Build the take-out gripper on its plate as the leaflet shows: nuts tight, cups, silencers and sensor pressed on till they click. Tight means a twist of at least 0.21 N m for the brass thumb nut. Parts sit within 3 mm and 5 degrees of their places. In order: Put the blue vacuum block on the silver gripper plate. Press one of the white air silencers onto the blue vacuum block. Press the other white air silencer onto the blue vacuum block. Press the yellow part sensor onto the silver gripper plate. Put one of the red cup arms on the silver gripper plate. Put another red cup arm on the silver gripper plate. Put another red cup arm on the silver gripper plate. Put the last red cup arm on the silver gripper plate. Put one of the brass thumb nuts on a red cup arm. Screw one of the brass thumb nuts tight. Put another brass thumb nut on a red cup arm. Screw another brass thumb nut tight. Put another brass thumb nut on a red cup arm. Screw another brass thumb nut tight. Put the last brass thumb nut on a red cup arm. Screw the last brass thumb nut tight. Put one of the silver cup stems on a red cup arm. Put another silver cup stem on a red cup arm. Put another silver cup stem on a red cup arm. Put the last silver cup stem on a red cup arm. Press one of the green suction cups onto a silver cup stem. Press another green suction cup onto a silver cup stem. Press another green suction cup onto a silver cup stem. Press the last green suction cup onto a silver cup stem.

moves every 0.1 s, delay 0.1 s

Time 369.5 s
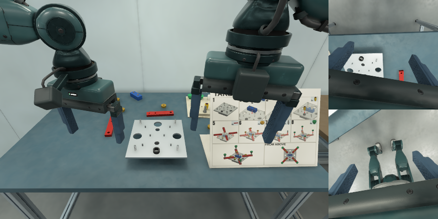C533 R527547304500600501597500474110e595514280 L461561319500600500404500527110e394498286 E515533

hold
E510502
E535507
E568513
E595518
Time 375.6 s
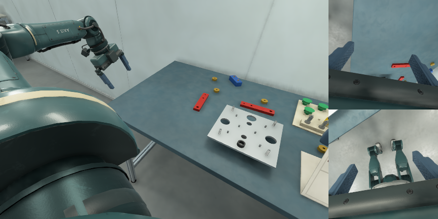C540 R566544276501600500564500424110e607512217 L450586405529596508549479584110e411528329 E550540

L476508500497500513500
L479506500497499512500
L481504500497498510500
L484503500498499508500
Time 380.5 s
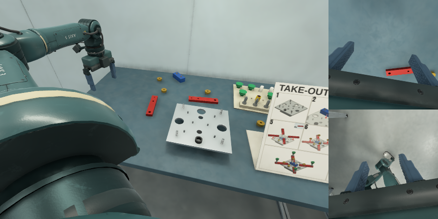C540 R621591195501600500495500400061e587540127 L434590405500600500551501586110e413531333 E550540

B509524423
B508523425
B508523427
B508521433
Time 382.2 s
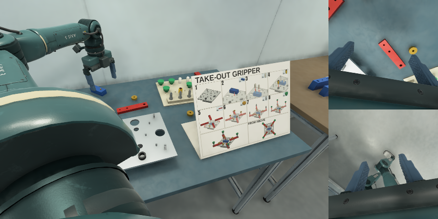C540 R621591195501600500495500400061e587540127 L434590405500600500551500586110e413531332 E550540

B501502500
B504508500
B507517500
B510524501
B512528501
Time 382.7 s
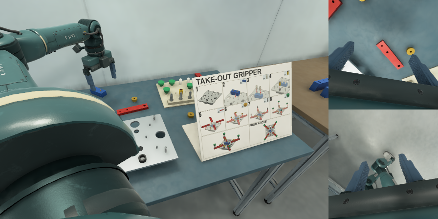C540 R621591195501600500496500400061e586540129 L434590405500600500551500586110e412531334 E550540

B512528500
B511525500
B508518500
B505510500
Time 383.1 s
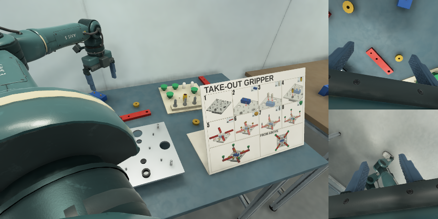C540 R621591195501600499495500400061e587540128 L434591405500600500551501586110e413531333 E550540

hold
hold
hold
hold
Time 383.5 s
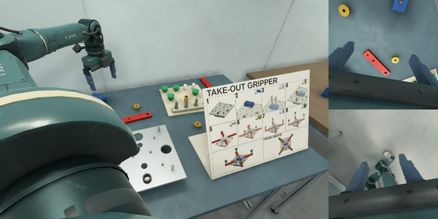C540 R621591195501600500496500400061e587540127 L434590405500600500551500586110e413531333 E550540

hold
hold
hold
L495505504501500502460
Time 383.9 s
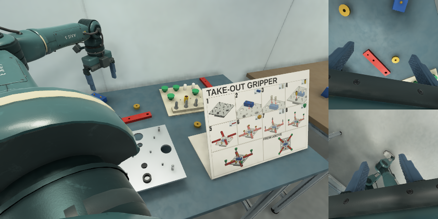C540 R621591195501600500495500400061e587540127 L434590405500600500551500586110e413531332 E550540

L489510510503500504460
L483517515504500507460
L477524520506500510463
L471530526508500513500
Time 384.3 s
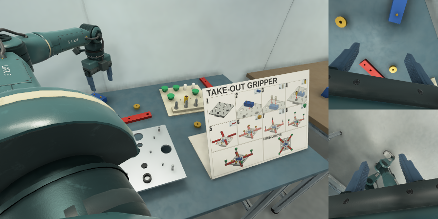C540 R621591195501600500495500400061e587540127 L427598411489599506551500586081e415534335 E550540

L468532530509500515500
L470529528508500514500
L475524523507500512500
L481517518506500509500
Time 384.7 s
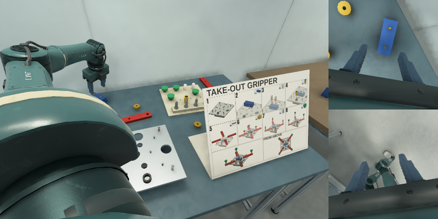C540 R621591195501600500495500400061e587540127 L414610423470594516550501586062e422542340 E550540

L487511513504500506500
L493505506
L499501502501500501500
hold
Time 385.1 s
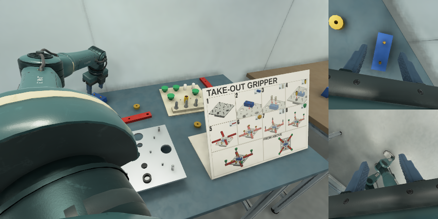C540 R621591195501600500495500400061e587540127 L410613426465591520550501586062e425545342 E550540

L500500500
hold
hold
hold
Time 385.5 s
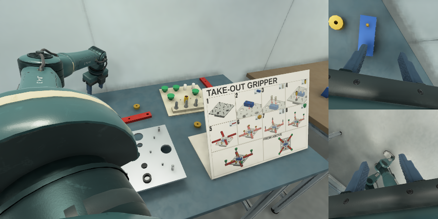C540 R621591195501600500495500400061e587540127 L410613426465591520550501586062e425545342 E550540

hold
hold
L494500496500498500500
L488500490500496500500
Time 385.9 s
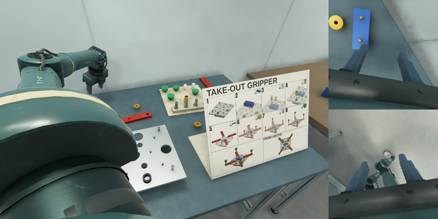C540 R621591195501600500495500400061e587540127 L409613425464591520549501587062e424545341 E550540

L482500485500494501500
L478500482500493501500
L481500484500494500500
L487500488500496500500
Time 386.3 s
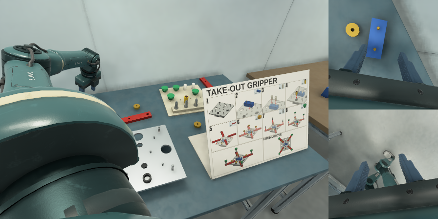C540 R621591195501600500495500400061e587540127 L401613419462591516541501591062e419539338 E550540

L493500493500498500500
hold
hold
hold
L501508501
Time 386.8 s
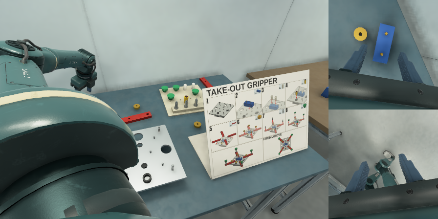C540 R621591195501600500495500400061e587540127 L399613417462591516539501592062e418537337 E550540

L501516501
L501524501
L501527500
L501524500
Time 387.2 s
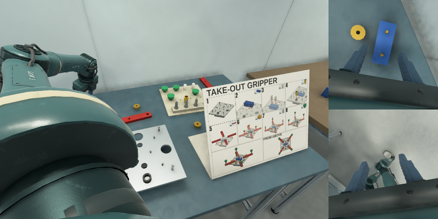C540 R621591195501600500495500400061e587540127 L400621417462591516539501592062e420542339 E550540

L499517500
L499508500
L500502500
L500500500
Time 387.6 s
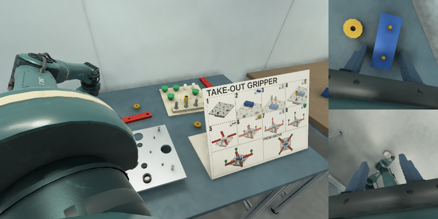C540 R621591195501600500495500400061e587540127 L399628417462591516539501592062e422545340 E550540

L500500500500500500460
L500500500500500500460
L500500500500500500460
L500500500500500500460
L500500500500500500460
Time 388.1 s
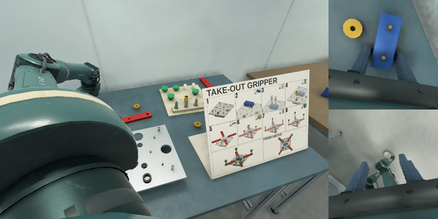C540 R621591195501600500495500400061e587540127 L399628417462591516539501592038e422545340 E550540

L500500500500500500464
hold
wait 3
L500496500
L500492500500501500500
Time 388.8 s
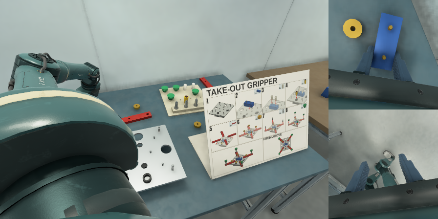C540 R621591195501600500495500400061e587540127 L399627417462591516539501592036e422545340 E550540

L502485499500504500500
L506481496500510500500
L512481491500521500500
L517484486500531500500
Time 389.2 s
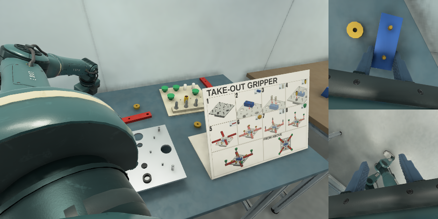C540 R621591195501600500495500400061e587540127 L402620415465591522555501583036e417535336 E550540

L523488483500539500500e482464478
L528492480500543500500e484469477
L530494478500545499500e486475478
L529494477500545499500
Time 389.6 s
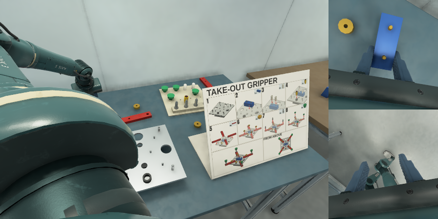C540 R621591195501600500495500400061e587540127 L414616407485591539594501534036e409521326 E550540

L529494477500544500500
L529494478500543500500
L528495479500543500500
L525496479500542500500
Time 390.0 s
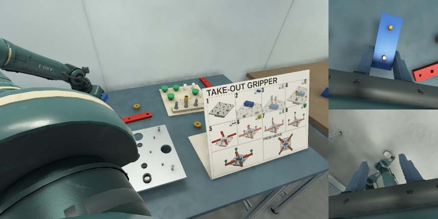C540 R621591195501600500495500400061e587540127 L425614397509591540597501477036e405517319 E550540

L526496478500543500500e483521481
L528495476500545499500
L528494474500546499500
L526494473500545500500
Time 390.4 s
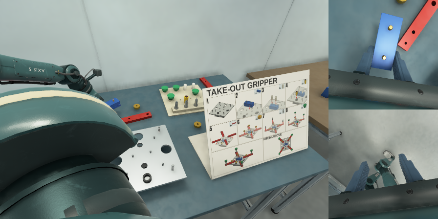C540 R621591195501600500495500400061e587540127 L439612385534591523555501416036e398526310 E550540

L526493473500545500500
L525493473500546499500
L524493473500546500500
L523494473500546500500e505509512
